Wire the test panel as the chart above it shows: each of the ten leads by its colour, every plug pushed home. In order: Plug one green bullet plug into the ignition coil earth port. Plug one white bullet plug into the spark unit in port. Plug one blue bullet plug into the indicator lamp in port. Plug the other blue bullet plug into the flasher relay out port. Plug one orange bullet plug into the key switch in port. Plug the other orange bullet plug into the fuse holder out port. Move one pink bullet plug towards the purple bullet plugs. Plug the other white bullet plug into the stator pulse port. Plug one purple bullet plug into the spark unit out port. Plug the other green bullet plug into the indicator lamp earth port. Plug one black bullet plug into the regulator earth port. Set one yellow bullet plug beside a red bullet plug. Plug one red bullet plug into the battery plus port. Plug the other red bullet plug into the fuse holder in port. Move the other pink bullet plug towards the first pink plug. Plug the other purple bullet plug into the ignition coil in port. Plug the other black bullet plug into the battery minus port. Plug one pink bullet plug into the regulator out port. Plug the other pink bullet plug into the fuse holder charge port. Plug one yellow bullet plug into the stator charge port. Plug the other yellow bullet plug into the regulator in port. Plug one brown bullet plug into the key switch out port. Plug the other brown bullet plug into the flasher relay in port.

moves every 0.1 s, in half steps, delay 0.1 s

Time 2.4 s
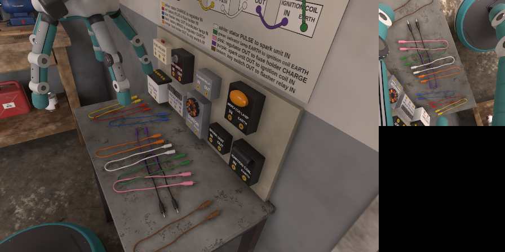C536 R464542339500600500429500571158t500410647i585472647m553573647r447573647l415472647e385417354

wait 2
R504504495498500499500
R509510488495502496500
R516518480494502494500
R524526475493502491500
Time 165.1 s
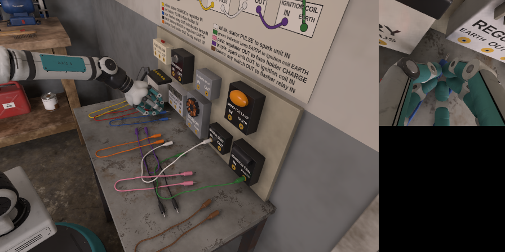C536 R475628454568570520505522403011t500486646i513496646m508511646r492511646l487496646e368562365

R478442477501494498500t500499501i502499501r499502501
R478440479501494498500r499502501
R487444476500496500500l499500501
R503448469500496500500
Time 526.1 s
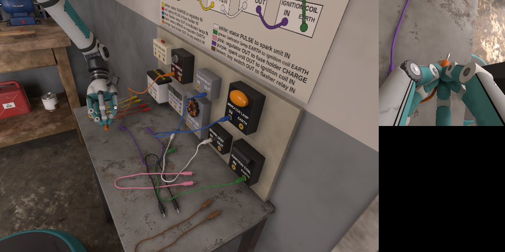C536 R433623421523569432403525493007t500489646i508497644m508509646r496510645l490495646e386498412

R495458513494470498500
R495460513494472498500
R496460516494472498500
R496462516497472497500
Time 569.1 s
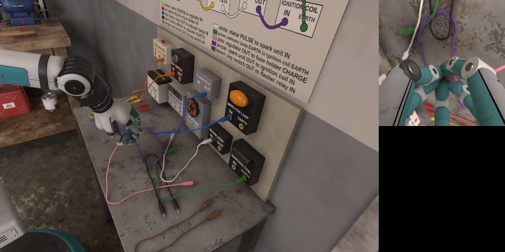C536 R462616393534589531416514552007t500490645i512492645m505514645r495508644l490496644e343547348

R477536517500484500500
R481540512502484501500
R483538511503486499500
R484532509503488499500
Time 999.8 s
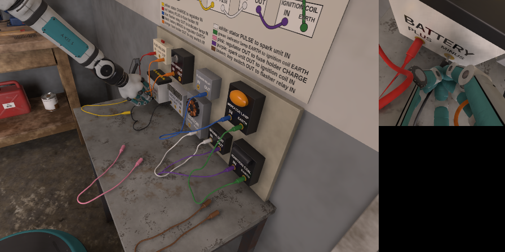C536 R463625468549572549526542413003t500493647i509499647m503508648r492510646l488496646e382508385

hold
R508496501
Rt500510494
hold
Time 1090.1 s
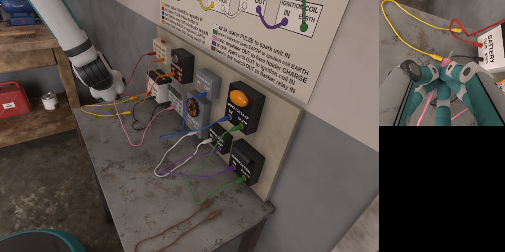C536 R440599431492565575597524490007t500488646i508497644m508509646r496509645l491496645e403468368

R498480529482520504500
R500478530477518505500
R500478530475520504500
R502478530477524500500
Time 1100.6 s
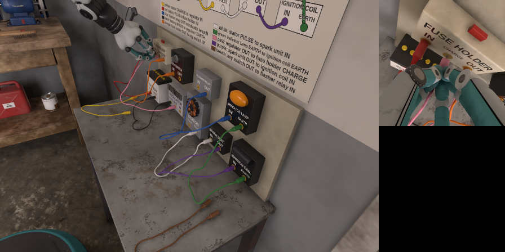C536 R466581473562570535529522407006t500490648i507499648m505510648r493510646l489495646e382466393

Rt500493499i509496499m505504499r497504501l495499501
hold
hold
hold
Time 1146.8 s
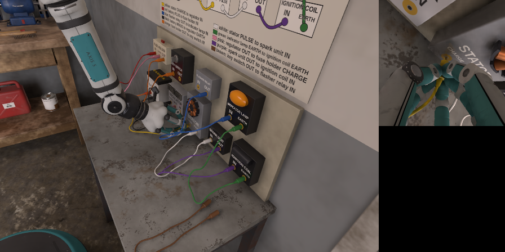C536 R498626420579555529535498407009t500488647i511496648m506509649r491511648l485495647e418496386

Rt500503499i492503498m497495496r503496498l504502498
Rt500506497i491504492m495491491r507492495l510503495
Rt500509495i487505488m492487488r509488492l515505492
Rt500510495i485505488m492486490r509488492l515506491
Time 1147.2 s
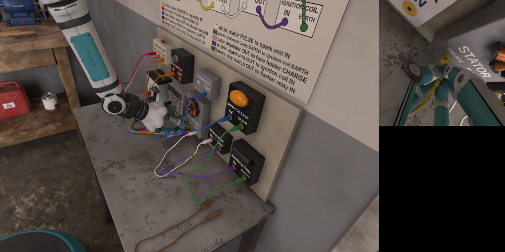C536 R499626421579555529535498407006t500489646i509497649m504508648r492510647l485494647e418496386

Rm492487491l514506492
Ri486505491
R500498500499502502500
R500496500499504504500
R502496501499504504500
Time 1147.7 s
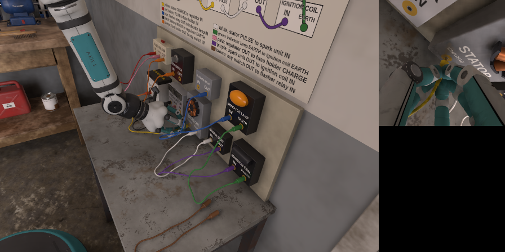C536 R499626421578555528535498406005t500490646i509497648m504508647r493510647l487494647e418496386

R504496501
R506496502
R508498503
R508498503500502500500
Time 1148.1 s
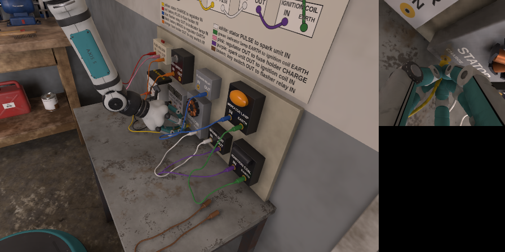C536 R499626421578557526533498406005t500490646i509497648m504508647r493510647l487494647e417495386

R509498505
R511496506
R511496506
R512496507
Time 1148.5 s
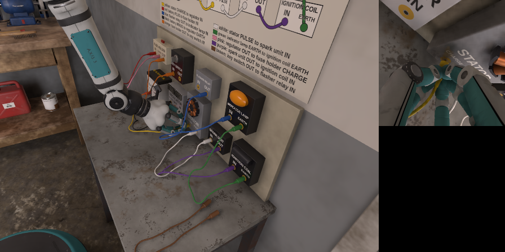C536 R499626421578557525532498405005t500490646i509497648m504508647r493510647l487495647e417495387

R513496505
R509496503
hold
hold
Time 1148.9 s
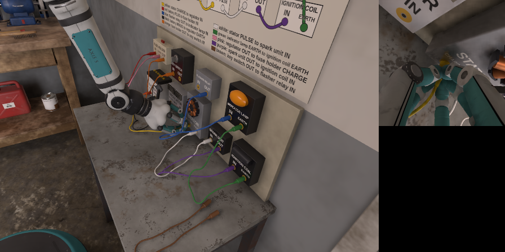C536 R500626422578558525532498405005t500490646i509497648m504508647r493510647l486495647e417496387

R504496501
R501494498
R497494497
R493494495
hold
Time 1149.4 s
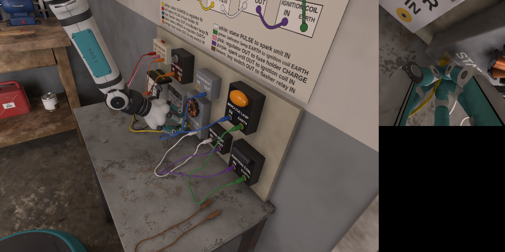C536 R500625422578557526533498405005t500490646i509497648m504508647r493510647l487494647e417495387

hold
R495496496t500508495
R493496495t500506496i490503493m495491493r506491494l510505494
R489494494t500499499i499500497m501499497r501498498l503503497
R486492493t500498500i502499499m503502499r500500499l502503499
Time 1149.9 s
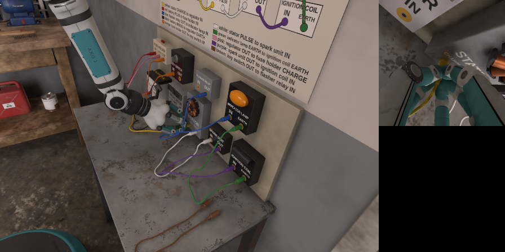C536 R500625421578557526533498405004t500490646i509497647m504507647r493510647l487494647e417495387

R482484491t500495501i506498499m505505500r497503500l498502499
R481478493t500493501i508498500m506507501r495506500l494501500
R479476494t500490500i510497500m507509500r494509500l490499499
R473478492499500502500r496507500l492498500
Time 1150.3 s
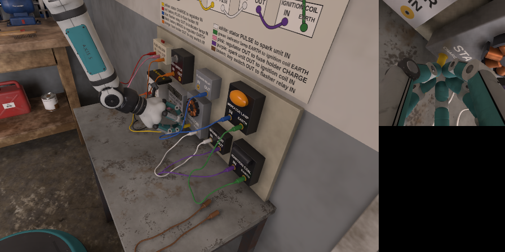C536 R496622420578557526532498405014t500485647i514495646m508512646r491512646l485495646e415491386

R467472492503498510500r498504500l496498500
R462470495505498521500
R469480497498498529500
R481494500493496531500
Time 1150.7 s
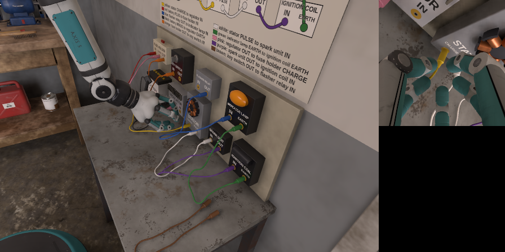C536 R489617419573562528533502406030t500477646i522493647m513519646r487519646l478493646e410483384

R487498502490494533500
R485498501488492534500t500498500i502499499m502502500r498502500l498500500
R485498501486492533500t500495500i505498499m503504500r497504500l495499500
R487500500486492533500t500498500i502499500m501502500r498501500l498500500
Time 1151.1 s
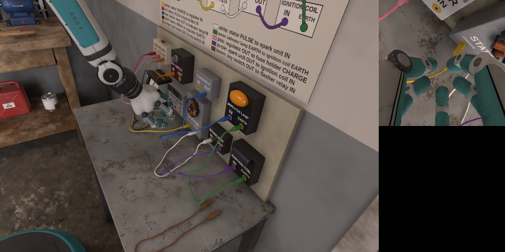C536 R485617420555580525536504407031t500477646i522493646m514519646r487519646l478493646e407478381

R489506500486492533500t500496500i504499500m503503500r497503500l496499500
R492512499487492531500t500494500i506498500m504505500r496505500l494498500
R492514499485492531500t500494500i506498500
R491512501485492531500
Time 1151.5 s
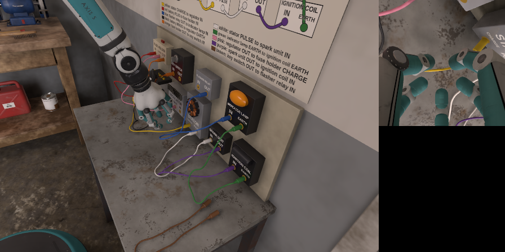C536 R482619420532593518541504409041t500471646i527491646m517523646r483523646l473491646e408478380

R491512501484494528500
R492512499485494524500
R494510500489496519500
R496508501491498514500
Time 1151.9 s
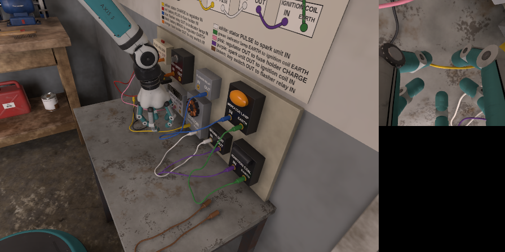C536 R479622420512599509546503411049t500467646i531490646m519526646r481526646l469490646e412484382

R497506501493500508500
R500506500
hold
hold
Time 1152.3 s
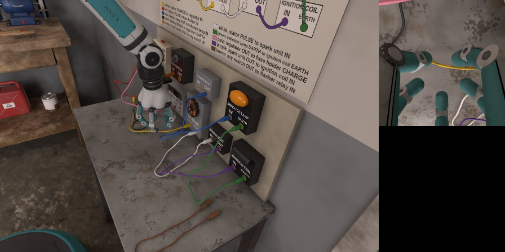C536 R479622419507599508547504412049t500467646i531490646m519526646r481526646l469490646e413486383

hold
hold
hold
hold
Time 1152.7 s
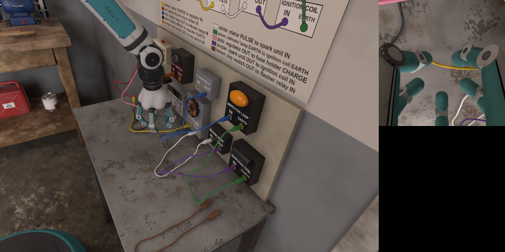C536 R479623419507599508547504412049t500467646i531490646m519526646r481526646l469490646e413486383

hold
hold
hold
hold
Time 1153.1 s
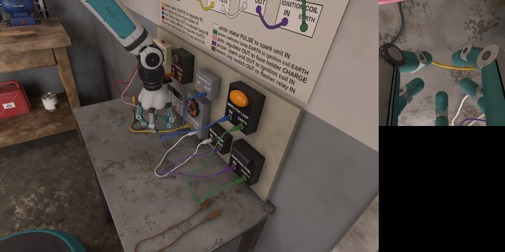C536 R479623419507599508547504412049t500467646i531490646m519526646r481526646l469490646e413486383

hold
hold
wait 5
R496500501
R492498497
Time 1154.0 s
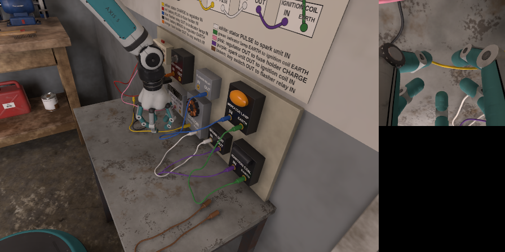C536 R479623419506599508547504412049t500467646i531490646m519526646r481526646l469490646e413486383

R492496493
R489496490495500502500
R491496490496490501500
R493498491499480497500
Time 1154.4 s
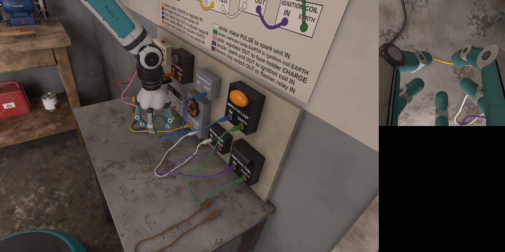C536 R477622418505600507547503412049t500467646i531490646m519526646r481526646l469490646e412485382

R495498492501472496500
R496498492503468497500
R499498496503468499500
R499500496503468499500
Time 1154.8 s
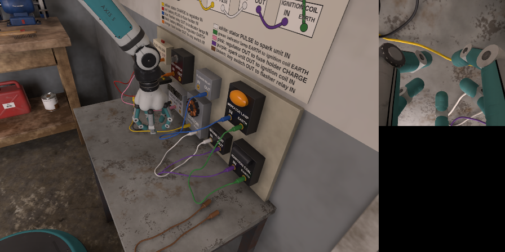C536 R476622417506599508563503423049t500467646i531490646m519526646r481526646l469490646e412484381

R503502499504468499500
R504502501504468499500
R504504501503468499500
R502504501503468499500
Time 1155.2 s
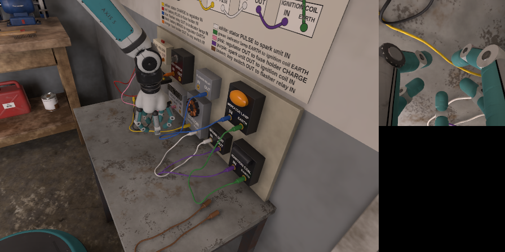C536 R477623417504599512580504441049t500467646i531490646m519526646r481526646l469490646e413484380

R504504501503468499500
R504502499503468499500
R506502500503468499500
R506502502502468501500
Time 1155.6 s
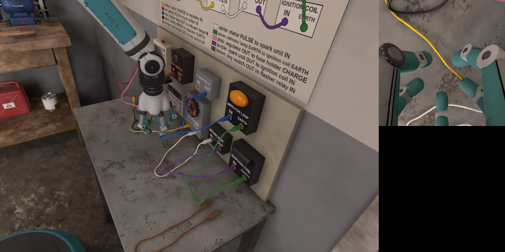C536 R478624417501599514593504462049t500467646i531490646m519526646r481526646l469490646e415486380

R506502502502470501500
R504502501502474501500
R502500501502480501500
R502498501502486501500
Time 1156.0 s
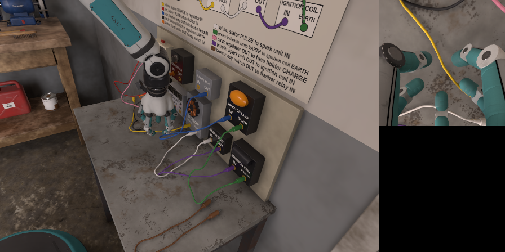C536 R479625418497599516599505484049t500467646i531490646m519526646r481526646l469490646e417489379

hold
hold
hold
R499502497
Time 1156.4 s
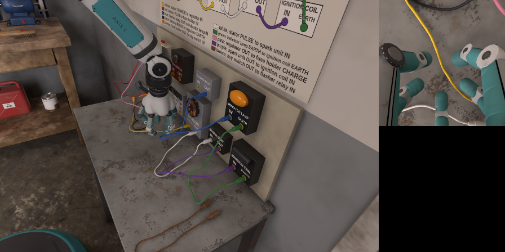C536 R480625418496599516599505491049t500467646i531490646m519526646r481526646l469490646e417490379

R498504499
R498506499
R498508499
R499510497
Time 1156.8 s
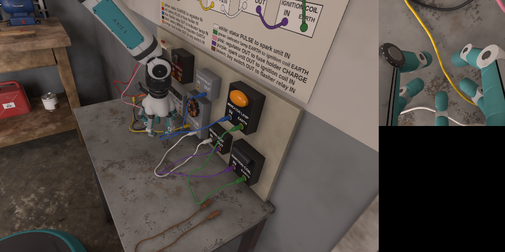C536 R480626418496599516599506491049t500467646i531490646m519526646r481526646l469490646e417490380

R499510497501500498500
R499508497
R498508499
R498510499
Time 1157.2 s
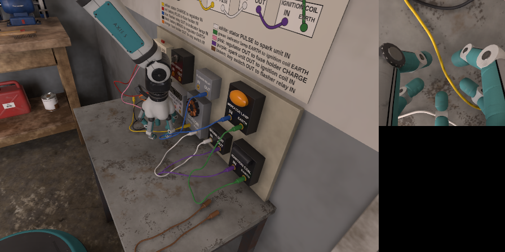C536 R480629418497599516599505491049t500467646i531490646m519526646r481526646l469490646e418492380

R498510499
R497510497
R497508497
R496508499
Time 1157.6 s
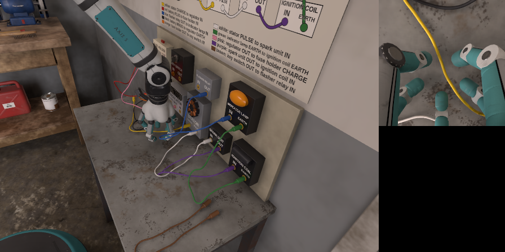C536 R479631418497599516599505491049t500467646i531490646m519526646r481526646l469490646e419493380

R498510499
R497508497
R493506495
R489504494
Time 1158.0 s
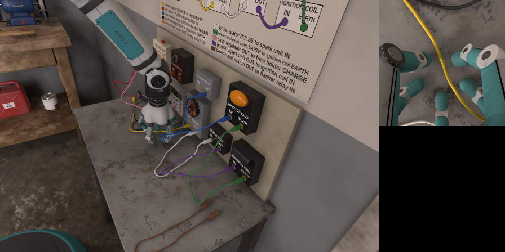C536 R479634417497599516599505490049t500467646i531490646m519526646r481526646l469490646e420494380

R488502493
R488498491
R490498492
R490498492
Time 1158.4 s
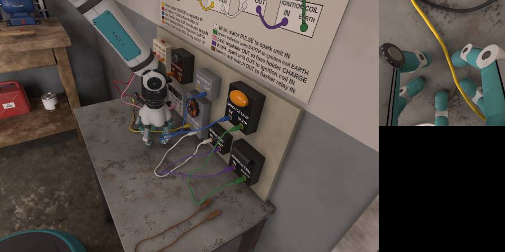C536 R477634416497599516599505491049t500467646i531490646m519526646r481526646l469490646e419494380

R489498494
R489498494
R489498494
R488498493
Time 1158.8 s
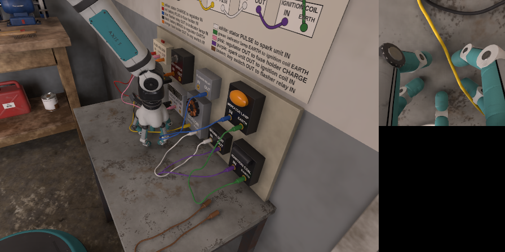C536 R475634415497599516599505491049t500467646i531490646m519526646r481526646l469490646e419492380

R488498493
R488498493
R489498494
R489498494
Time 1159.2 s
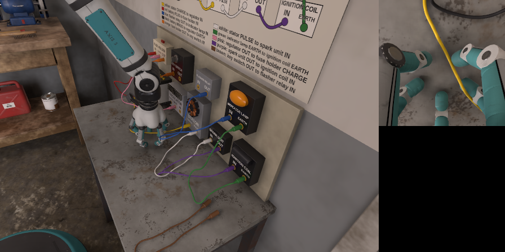C536 R472634414497599516599505490049t500467646i531490646m519526646r481526646l469490646e418491379

R488498493
R488500493
R489500494
R489498494
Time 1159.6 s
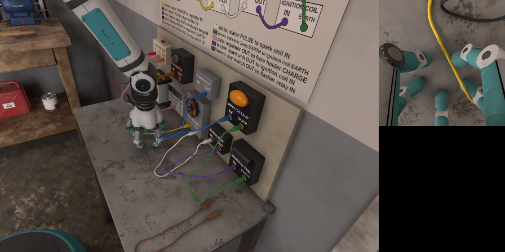C536 R470634413497599516599505491049t500467646i531490646m519526646r481526646l469490646e417490379

R487498495
R487498495
R489498496
R489498494
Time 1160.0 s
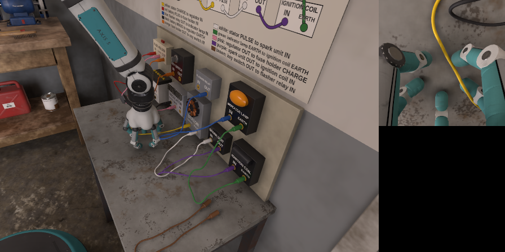C536 R468634412497599516599505490049t500467646i531490646m519526646r481526646l469490646e417488379

R487498495
R488498493
R489498494
R489498494
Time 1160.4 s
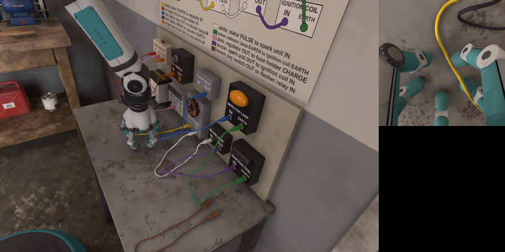C536 R465634411497599516599505491049t500467646i531490646m519527646r481526646l469490646e416487378

R488498493
R488498493
R489498494
R489498494
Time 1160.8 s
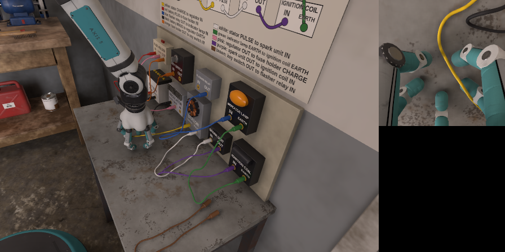C536 R463634410497599516599505491049t500467646i531490646m519527646r481526646l469490646e415486378

R489498494
R488498493
R487500495
R489498496
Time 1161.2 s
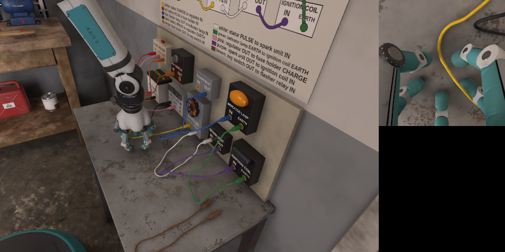C536 R461634409497599516599505491049t500467646i531490646m519527646r481526646l469490646e415485378

R491498497
R491498495
hold
hold
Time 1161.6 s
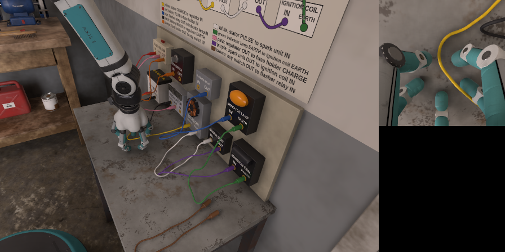C536 R459634408497599516599505491049t500467646i531490646m519526646r481526646l469490646e414484378

hold
hold
hold
hold
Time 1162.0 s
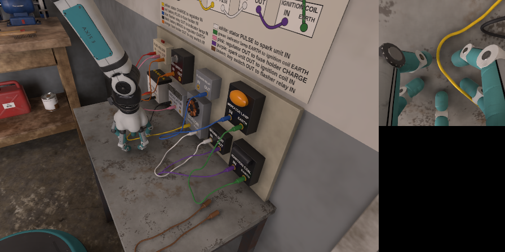C536 R459634408497599516599505491049t500467646i531490646m519526646r481526646l469490646e414484378

hold
R494498498
R491498497
R489498496498500499500
R489498494
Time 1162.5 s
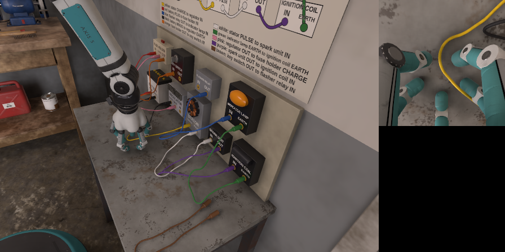C536 R458634408497599516599505490049t500467646i531490646m519526646r481526646l469490646e414484378

R489498494
R488498493
R487498495498500499500
R489498496
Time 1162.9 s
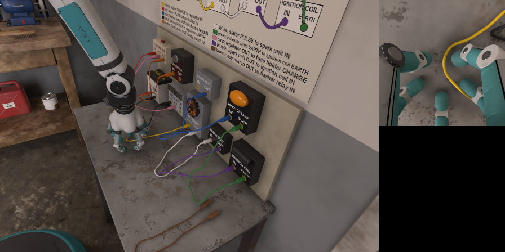C536 R455634407497599515599504490049t500467646i531490646m519526646r481526646l469490646e413483378

R489498496498500499500
R488500493
R488500493498500499500
R489498496
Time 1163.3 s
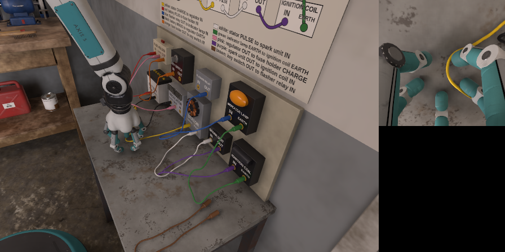C536 R453634406498599514599504490049t500467646i531490646m519526646r481526646l469490646e412482378

R489498496497498501500
R487498495
R487498495498500499500
R489498496
